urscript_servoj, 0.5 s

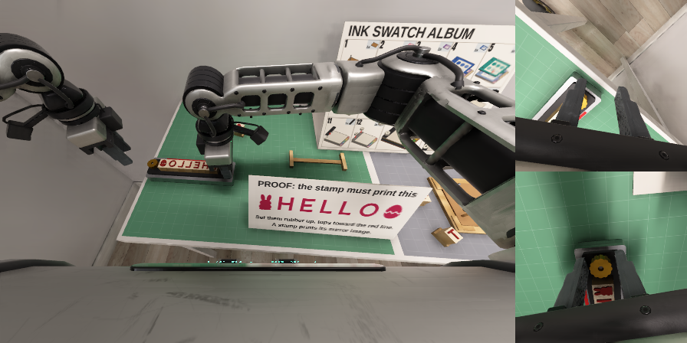R joints 80 1 -92 95 -100 89 0, 345 78 46, 0 0 -100, -100 -7 0, 34. L joints 100 76 -107 119 -91 83 -21, 363 327 80, 0 0 -100, 90 44 0, 36. Torso joints 422. Base. Head 0 59. Camera 108 0 419, 52 0 -86, 0 -100 0
servoj([1.3982, 0.0259, -1.6010, 1.6559, -1.7484, 1.5535, -0.0086]) # right
rq_move(176) # right
servoj([1.7486, 1.3294, -1.8649, 2.0755, -1.5870, 1.4427, -0.3706]) # left
rq_move(171) # left
set_torso([0.422])
set_base([0.000, 0.000, 0.0000])
set_head([0.0013, 1.0288])

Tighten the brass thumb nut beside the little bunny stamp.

servoj([1.4234, 0.0262, -1.6240, 1.6496, -1.7267, 1.5263, -0.5104]) # right
set_base([0.000, 0.000, -0.0001])
